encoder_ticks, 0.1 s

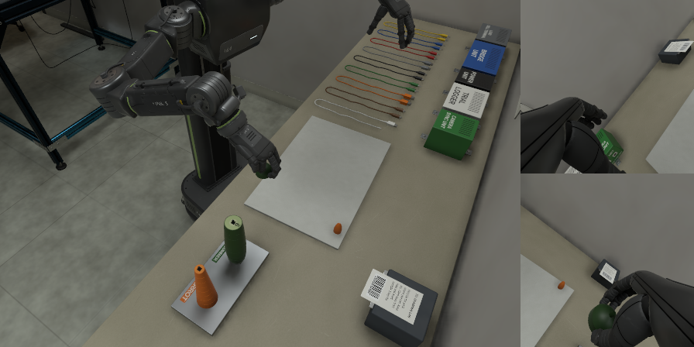R joints 78 68 -59 91 82 -68 13, 583 -366 251, 6 10 -99, 98 17 7, 29, tips 10 18 104, 19 59 105, 4 60 105, -8 36 47, -18 35 43. L joints 134 31 -112 93 95 -71 60, 566 107 371, 0 0 -100, -100 0 0, 81, tips 13 10 103, 18 -89 104, 3 -90 105, -11 -90 102, -24 -88 86. Torso joints 731. Base. Camera 951 -752 828, -47 47 -75, 71 70 0
2930,2820,1375,3086,2977,1277,2201,29,10,18,104,19,59,105,4,60,105,-8,36,47,-18,35,43,3568,2400,771,3101,3129,1240,2728,81,13,10,103,18,-89,104,3,-90,105,-11,-90,102,-24,-88,86,731,0,0,2048

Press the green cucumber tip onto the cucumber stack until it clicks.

2957,2801,1379,2933,2966,1224,2114,14,14,47,95,18,44,101,4,46,100,-8,36,47,-18,35,42,3568,2399,771,3101,3129,1239,2728,81,13,10,103,18,-89,104,3,-90,105,-11,-90,102,-24,-88,86,731,0,0,2048
